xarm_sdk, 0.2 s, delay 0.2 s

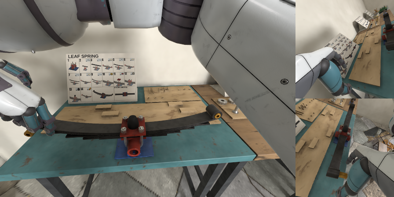R 527 304 169, 20 34 -92, -18 -91 -37, 64, tips 21 0 153, 21 115 155, 9 54 93. L 712 493 185, 17 -20 -97, -63 73 -26, 57, tips 21 -19 153, 30 -97 155, 6 -96 155. Base. Head -4 31. Camera 271 -6 390, 85 -6 -52, -7 -100 0
right.set_servo_cartesian([527.2, 304.0, 169.2, -158.0, -7.1, -13.9])
right.set_gripper_position(459)
right.move_thumb(20.9, 0.2, 153.3)
right.move_index(21.1, 115.3, 154.7)
right.move_middle(8.7, 54.5, 92.7)
left.set_servo_cartesian([711.5, 493.3, 185.1, -164.9, 0.0, -139.3])
left.set_gripper_position(407)
left.move_thumb(21.3, -19.0, 152.9)
left.move_index(29.9, -96.7, 154.8)
left.move_middle(5.8, -96.1, 154.7)
base.move(0.0, 0.0, 0.0)
head.move(-4.0, 31.0)

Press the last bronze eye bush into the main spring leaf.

right.set_servo_cartesian([528.0, 305.7, 177.1, -161.1, -5.3, -22.8])
right.set_gripper_position(458)
right.move_thumb(21.0, 0.3, 153.3)
right.move_index(21.3, 114.5, 154.6)
right.move_middle(8.7, 53.9, 92.4)
left.set_servo_cartesian([711.4, 493.4, 185.2, -164.8, 0.0, -139.3])
left.set_gripper_position(405)
left.move_thumb(21.3, -19.3, 152.8)
left.move_index(29.8, -96.6, 154.8)
left.move_middle(5.8, -96.0, 154.7)
